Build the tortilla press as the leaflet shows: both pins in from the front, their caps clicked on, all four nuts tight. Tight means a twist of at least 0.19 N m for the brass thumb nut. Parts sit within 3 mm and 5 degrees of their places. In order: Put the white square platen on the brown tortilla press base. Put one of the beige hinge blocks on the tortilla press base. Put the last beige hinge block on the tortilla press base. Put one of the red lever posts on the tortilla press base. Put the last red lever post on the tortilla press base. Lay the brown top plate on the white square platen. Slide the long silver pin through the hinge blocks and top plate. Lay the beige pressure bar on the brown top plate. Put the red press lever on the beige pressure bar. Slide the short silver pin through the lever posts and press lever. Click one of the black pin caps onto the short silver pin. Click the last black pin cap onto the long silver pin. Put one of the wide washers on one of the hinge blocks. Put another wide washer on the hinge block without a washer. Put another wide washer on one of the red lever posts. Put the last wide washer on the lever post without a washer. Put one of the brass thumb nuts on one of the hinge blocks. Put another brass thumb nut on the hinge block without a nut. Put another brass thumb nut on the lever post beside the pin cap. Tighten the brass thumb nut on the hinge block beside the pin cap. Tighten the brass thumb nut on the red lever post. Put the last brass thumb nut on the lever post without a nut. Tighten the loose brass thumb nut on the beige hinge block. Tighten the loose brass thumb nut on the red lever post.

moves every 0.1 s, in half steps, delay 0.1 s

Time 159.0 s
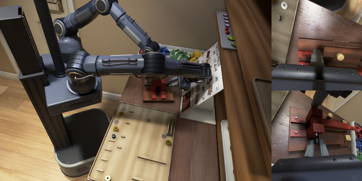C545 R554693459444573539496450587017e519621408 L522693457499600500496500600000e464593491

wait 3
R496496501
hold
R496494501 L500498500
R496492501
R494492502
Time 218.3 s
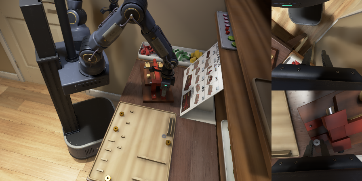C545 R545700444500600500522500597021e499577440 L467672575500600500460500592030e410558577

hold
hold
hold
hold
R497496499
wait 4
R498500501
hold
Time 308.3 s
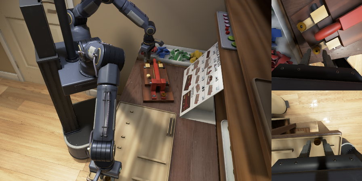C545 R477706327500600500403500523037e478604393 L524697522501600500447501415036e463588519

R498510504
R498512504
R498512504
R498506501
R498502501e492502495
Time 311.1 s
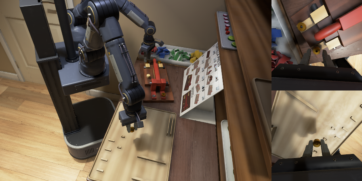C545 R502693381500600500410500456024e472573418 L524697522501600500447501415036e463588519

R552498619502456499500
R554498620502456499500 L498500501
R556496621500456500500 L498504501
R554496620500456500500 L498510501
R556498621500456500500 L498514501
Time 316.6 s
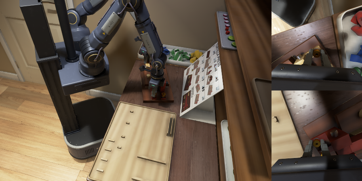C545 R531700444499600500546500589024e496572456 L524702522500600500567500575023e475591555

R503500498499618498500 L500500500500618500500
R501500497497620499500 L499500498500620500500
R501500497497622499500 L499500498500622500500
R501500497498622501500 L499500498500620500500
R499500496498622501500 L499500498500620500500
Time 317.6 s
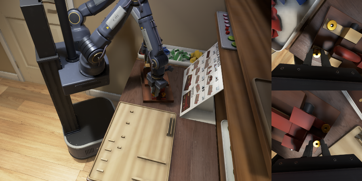C545 R532700444500600501554501416024e502579481 L524702522500600500533500405023e479602572

R496500498498470501500 L497500499500470500500
R496500498498426501500 L497500499500428500500
R496500501500394500500 L497498499500398500500
R497500499500378500500 L498498501500382500500
R498500501500376500500 L498498501500380500500
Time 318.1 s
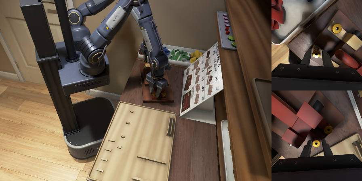C545 R532700443500600500580500440033e501577476 L524702522500600500563500422032e479600569

R498500501500374500500 L498498501500378500500e493482471
R498500501500378500500 L498498501500380500500
R497500502500380500500 L498498501500382500500
R497498502500378500500 L498498501502380499500
R496498501500378500500 L497498499502380499500
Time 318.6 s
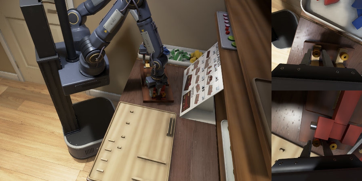C545 R532701443500600500589500546033e499574462 L524702522500600500598500520032e477594561

R497498499500378500500 L496498501499380498500
R498500501500378500500 L497498502499380498500
R499500503500376500500 L497498502500378500500
R498500501500376500500 L498498501500378500500
R497500499500378500500 L498498501499382498500
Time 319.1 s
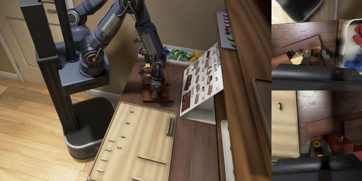C545 R532701443500600500497500600033e496573451 L524702522500600500527500596032e474590550

R496498501500378500500 L498498501499380498500
R497498502500376500500 L497500499500380500500
R498500501500376500500 L498500501500380500500
R498500501500378500500e497506473 L498498501499380498500
R498498501500378500500 L498498501499380498500
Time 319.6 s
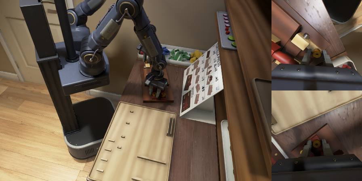C545 R532702443500600500409500542033e494574441 L524702522500600501428500569032e471588538

R497498502500380500500 L496498501500382500500
R497500499502380499500 L497498499500384500500
R497500499502376499500 L498498501499380498500
R498500501500378500500 L498500501499382498500
R498498504499382498468 L497500502500386500468
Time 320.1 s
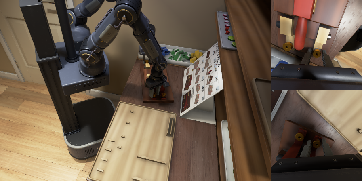C545 R532702443500600501422500438033e493576433 L524702522500600500405500469032e467589526

R497500502500408500500 L497500502500412500500
R497500499500438500500 L498498501500440500500
R498498501500470500500 L497498499500470500500
R498498501
hold
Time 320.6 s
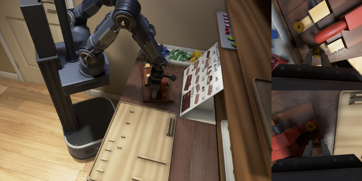C545 R532702443500600500482500402024e492577428 L524702522500600500447500415024e465591519

hold
hold
hold
R498498501500518500500 L498498501500518500500
R498496501500542500500 L498498501500542500500
R498496501499578498500 L498500501500574500500
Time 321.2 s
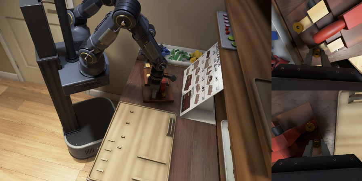C545 R532702443500600500474500404024e492577429 L524702522500600500440500420023e465591519

R498496501500604500500 L498500501500600500500
R498498501500620500500 L498500501500616500500
R498498501500622500500 L498500501500620500500
R498496501500624500500 L498500501500622500500
R497496499500624500500 L498500501500622500500
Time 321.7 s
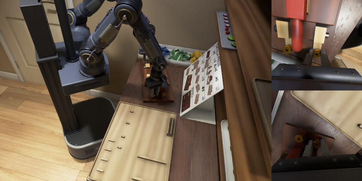C545 R532702443500600500406500467024e493575434 L524702522500600501400500502023e468589528

R497496499500624500500e509492539 L498498501500620500500
R497496499500622500500 L498498501500618500500
R497496499500624500500 L498498501500620500500
R497496499500622500500 L498498501500618500500
R498498501500622500500 L498498501501620502500
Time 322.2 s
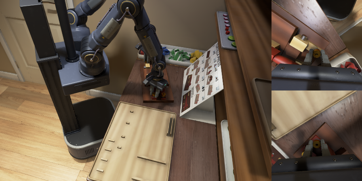C545 R532702443500600500429500570024e495574444 L524702522501600500455500589023e471588541

R498498501500624500500 L498498501501620502500
R498498501500622500500 L498498501501618502500
R498496501500622500500 L500498500500620500500
R498496501500622500500 L500498500500620500500
R498498501500624500500 L500500500500622500500
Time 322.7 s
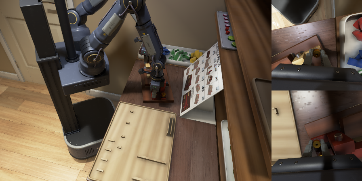C545 R531702443500600500531500595024e497573453 L524702522500600500558500582023e474590552

R498496501500624500500 L500500500500622500500
R498496501500622500500 L500500500500620500500
R497496499500624500500 L500500500500620500500
R497496499500624500500 L500500500500620500500
R497496499500622500500 L498500501500620500500
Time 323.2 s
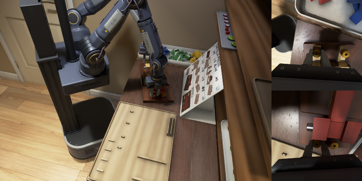C545 R531702443500600500599500514024e500575465 L524702522500600500599500487023e477595562

R498496501500624500500 L497498499500620500500
R498496501500622500500 L497498499500620500500e511532536
R498496501500618500500 L497498499500616500500
R498496501500590500500 L497498499500588500500
R497496499500558500515e506516532 L497498499500556500514
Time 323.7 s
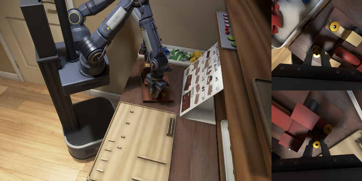C545 R531702443500600500559500419024e503579478 L524702522501600500538500408023e479601571

R497496499500512500509 L497498499500512500509
R497496499500470500500 L497498499500472500500
R498496501500426500500 L498500501500428500500
R498496501500394500500 L498500501500396500500
R498498501500380500500 L498498501500384500500
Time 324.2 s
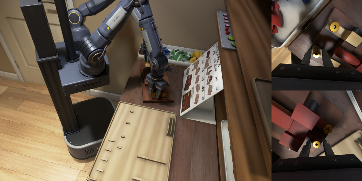C545 R532702444500600500573500432039e503579479 L524702522501600500555500416032e479601571

R497498499500376500500 L497498499500380500500
R497498499500376500500 L498498501500380500500
R498498501500376500504 L498498501500378500500
R497498502500378500500 L497498502500380500500
R497498502500376500500 L497500502500380500500
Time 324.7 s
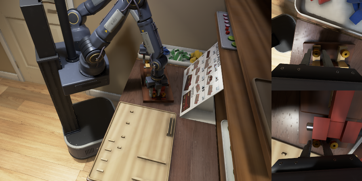C545 R532702443500600500593500536033e500575465 L524702522500600501600500509032e477595562

R498498501500378500500 L497498499499380498500
R498498501500380500500 L498498501499382498500
R498498501500376500500 L498498501500378500500
R496498501500376500500 L497498502500378500500
R497498499500378500500 L497498499499380498500
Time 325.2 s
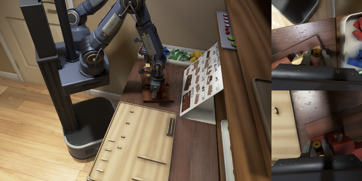C545 R532702443500600500508500600033e497573453 L524702522500600500538500593032e475591552

R498498501500380500500 L498498501499382498500
R498498501500376500500 L498500501500380500500
R498498501500378500500e495504470 L497500502500380500500
R497498499500380500500 L496498501500382500500
R497498502500378500500 L498498501499382498500
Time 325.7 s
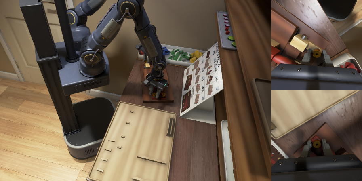C545 R532702443500600500415500553033e495574443 L524702522500600501436500577032e471588541

R498498501500376500500 L498498501499380498500
R498498501500378500500 L498498501500380500500
R497498499501378497500 L498498501500380500500
R497498499502376499500 L497498499499380498500
R498498501500376500500 L497498499499380498500
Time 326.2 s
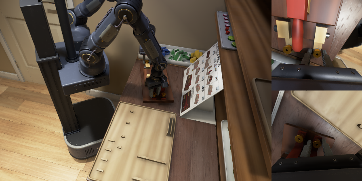C545 R532702443500600500416500446033e493575434 L524702522500600500402500479032e468589529

R498498501500386500468 L498498501500388500468
R497498502500410500500 L497500502500414500500
R497498502500440500500 L498498501500444500500
R497498502500470500500 L498500501500472500500
L498500501500490500500
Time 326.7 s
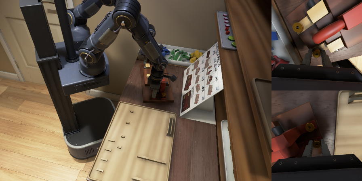C545 R532702443500600500481500402024e492577428 L524702522500600500445500416024e465591519

hold
hold
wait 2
R498498501499518498500 L498500501500518500500
R498500501499542498500 L498500501500542500500
R498500501500576500500 L497500502500574500500
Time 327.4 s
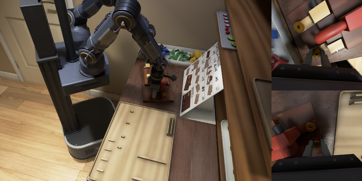C545 R532702443500600500478500403024e492577428 L524702522500600500443500418023e465591519

R497500499500606500500 L498500501500602500500e513486546
R497500499500620500500 L498500501500616500500
R497500499500624500500 L498500501500620500500
R497500499500624500500 L498500501500620500500
R498500501500626500500e508492538 L498500501500622500500
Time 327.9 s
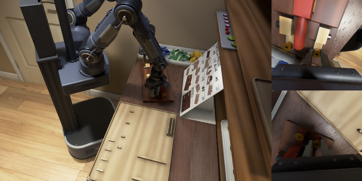C545 R532702443500600500410500456024e493575434 L524702522500600500400500490023e468589529

R498500501500622500500 L499500503500620500500
R498500501500624500500 L499500503500622500500
R498500501500622500500 L498500501500620500500
R498500501500622500500 L500500500500618500500
R498500501500624500500 L500500500501622502500
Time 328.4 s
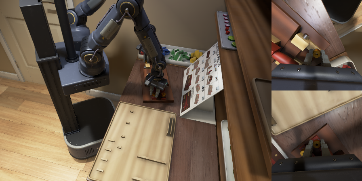C545 R531702443500600500421500562024e495574443 L524702522501600500445500584023e471588542

R498500501500622500500 L500500500501620502500
R498500501500622500500 L500500500500618500500
R498500501500624500500 L500500500500620500500
R498500501500622500500 L500500500500620500500
R498500501500624500500 L500500500500622500500
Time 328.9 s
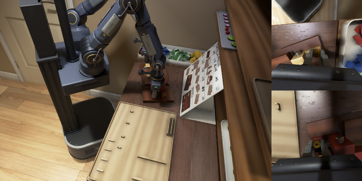C545 R531702443500600500521500598024e497573453 L524702522500600500548500588023e475591553

R498500501500622500500e514508551 L499500498500620500500
R498500501500620500500 L499500498500618500500
R498500501500622500500 L499500498500618500500
R498500501500624500500 L499500498500622500500
R497500499500622500500 L499500498500620500500
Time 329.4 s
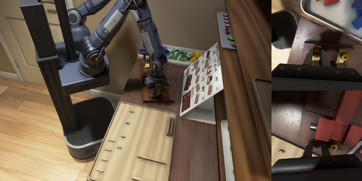C545 R531702444500600500597500524024e500575465 L524702522500600501600500498023e477595563

R497500499500620500500 L499500498500618500500
R497500499500620500500 L499500498500618500500
R497498499500616500500 L497500499501612502500
R497498499500592500500 L497500499501588502500
R497498499500558500515 L497500499500558500514
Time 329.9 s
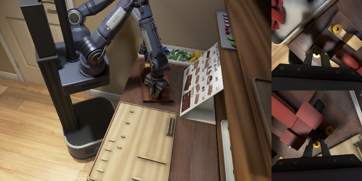C545 R532702444500600500566500425024e503579478 L524702522501600500546500411023e479601571

R497498499500512500509 L497500499500512500509
R497498499500470500500 L497500499500470500500
R497500499500426500500 L497500499500428500500
R498500501500394500500 L497498499500398500500
R498498501500378500500e492482455 L498498501500384500500
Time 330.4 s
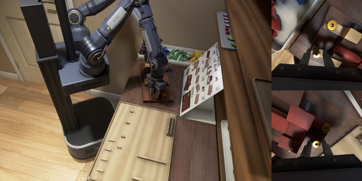C545 R531702443500600500566500425033e503579478 L524703522501600500547500412037e479601571

R498498501500378500500 L498498501500382500500
R498498501500376500500 L497498502499378498500e494482476
R498498501500378500500 L498498501499380498500
R497498502500380500500 L498498501500382500500
R498498501500378500500 L498500501500380500500
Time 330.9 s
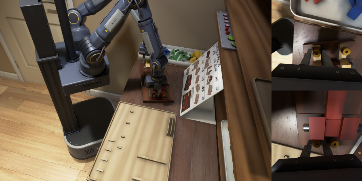C545 R532702443500600500597500525033e500575465 L524703522501600500600499498032e477596563

R497498499500378500500 L497500499500382500500
R498498501500378500500 L497498502499380498500
R498498501500378500500 L498498501499380498500
R498498501500378500500 L497498502500382500500
R498498501500380500500 L498498501500382500500
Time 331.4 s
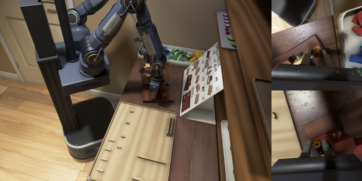C545 R532702443500600500519500598033e498573453 L524703522501600500547499588032e475591553

R498498501500378500500 L498498501499380498500
R496498501500380500500 L497498499499382498500
R496498501500378500500 L497498499500382500500
R498498501500378500500 L498498501500380500500
R498498501500378500500 L498498501499380498500
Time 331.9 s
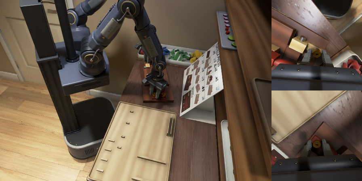C545 R531702443500600500421500561033e495574443 L524703522500600501445500583032e472588541

R498498501502376499500 L497498502499380498500
R497498499502378499500 L497498502499382498500
R497498499500378500500 L498500501500380500500
R498498501499376498500 L497500499500378500500
R497498502499376498500 L497500499500380500500
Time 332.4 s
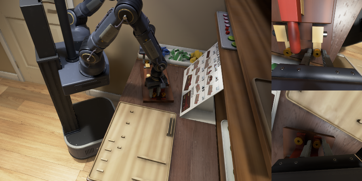C545 R532702443500600500410500457033e493576434 L524702522500600500400500491032e468589530

R497498502500386500468e497508481 L498498501499388498468
R498498501500408500500 L498498501499410498500
R498498501500440500500 L497498502500444500500
R497498502500470500500 L497498502500472500500
R498498501500490500500
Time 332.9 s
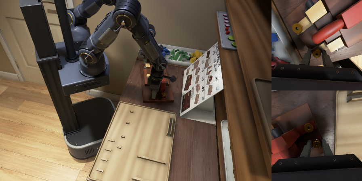C545 R532702443500600500478500403033e492577429 L524703522500600500443500418032e466591520

hold
hold
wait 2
R497498499500518500500 L498498501500508500500
R497498499500542500500 L498500501500520500500
R497498499500576500500 L498500501500536500500
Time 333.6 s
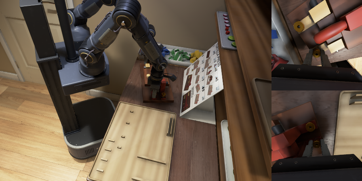C545 R532702443500600500478500403024e492577429 L524703522500600500445500416024e466591520

R497498499500606500500 L498500501500548500500
R497498499500620500500 L498500501500556500500
R498498501500624500500 L498500501502558499500
R498498501500624500500 L498500501500558500500
R497498499500622500500 L498500501500556500500
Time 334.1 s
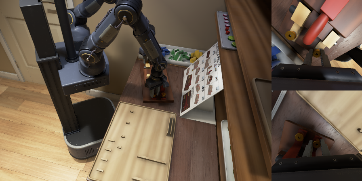C545 R532702443500600500409500458024e493575434 L524703522500600500415500447024e467590524

R497498499500624500500 L498500501500556500500
R498498501500624500500 L498500501500556500500
R498498501500622500500 L498500501500556500500
R498498501500624500500 L498500501500558500500
R498498501500622500500e511498543 L498500501500556500500
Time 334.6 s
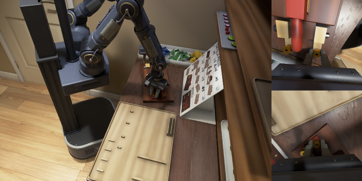C545 R531702443500600500422500562024e495574442 L524703522500600500400500495024e468589530

R498498501500624500500 L498500501500556500500
R498498501500624500500 L498498501500556500500
R498498501500620500500 L498498501500556500500
R497498499500622500500 L498498501500556500500
R497498499500624500500 L498498501500556500500
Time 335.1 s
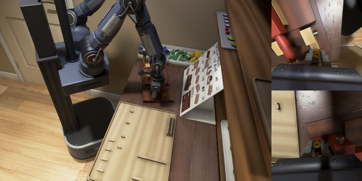C545 R531702443500600500521500598024e497573453 L524703522500600500411500545024e470588536

R497500499500622500500 L498498501500556500500
R497500499500622500500 L498498501500556500500
R497500499500622500500 L498498501500556500500
R497500499500624500500 L498498501500556500500
R497500499500622500500 L498498501500556500500
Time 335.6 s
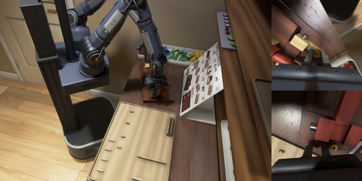C545 R531702444500600500597500524024e500575465 L524703522500600500444500583024e471588541

R497500499500624500500 L498498501500558500500
R497500499500622500500 L498498501500558500500
R497500499500616500500 L500498500500556500500
R497498499500592500500 L500498500500556500500
R497498499500558500515e509518535 L500498500502556499500
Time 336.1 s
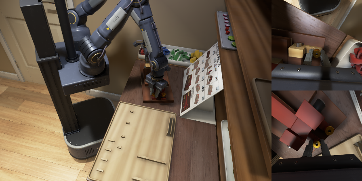C545 R532702444500600500566500425024e503579478 L524703522500600500493500600024e473589547

R497498499500512500509 L500498500502556499500
R497498499500468500500 L498498501500556500500
R497498499500426500500 L500498500500558500500
R498498501500394500500 L500498500500558500500
R497498502500380500500 L500498500500556500500
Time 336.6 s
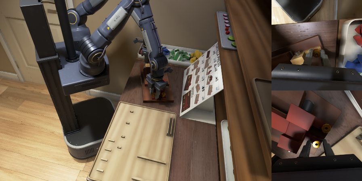C545 R532702443500600500566500425039e503580479 L524703522500600500543500590024e475591552

R497498502500378500500 L500498500500556500500
R497498502500376500500 L500498500502556499500
R498500501500376500500 L500498500500558500500
R497498499500378500500 L500498500500558500500
R498498501500376500500 L500498500500558500500
